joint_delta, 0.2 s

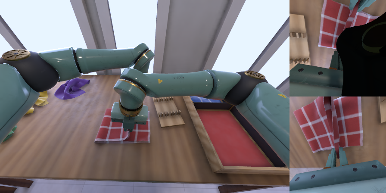R joints 107 9 -87 107 -123 101 67, 431 64 81, 3 17 -99, 0 -99 -17, 11. L joints 117 8 -100 74 -117 116 26, 568 44 97, -6 16 -98, 0 99 16, 2. Torso joints 174. Base. Head 0 42. Camera 229 0 431, 74 0 -67, 0 -100 0

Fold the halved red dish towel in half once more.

R459557510554483457512495 L494439469454487513500498 E501500
